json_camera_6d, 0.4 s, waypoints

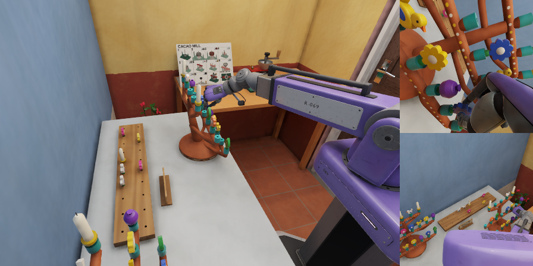R 39 -133 1031, -22 36 91, -96 6 -26, 0, tips 15 35 121, 16 64 122, 7 32 70, -8 28 65, -17 31 56. Base. Camera 1468, 4 -80 -60
{"arm": {"position": [0.039, -0.133, 1.031], "rotation": [0.150, 0.932, -0.330, -0.963, 0.062, -0.262], "gripper": 0.000, "thumb": [0.015, 0.035, 0.121], "index": [0.016, 0.064, 0.122], "middle": [0.007, 0.032, 0.070], "ring": [-0.008, 0.028, 0.065], "little": [-0.017, 0.031, 0.056]}, "base": [0.000, 0.000, 0.000]}

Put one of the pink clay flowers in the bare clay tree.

{"arm": {"position": [0.050, -0.161, 1.011], "rotation": [0.150, 0.932, -0.330, -0.963, 0.062, -0.262], "gripper": 0.009, "thumb": [0.015, 0.027, 0.122], "index": [0.015, 0.068, 0.123], "middle": [0.007, 0.033, 0.083], "ring": [-0.008, 0.031, 0.076], "little": [-0.018, 0.032, 0.067]}, "base": [0.000, 0.000, 0.000]}
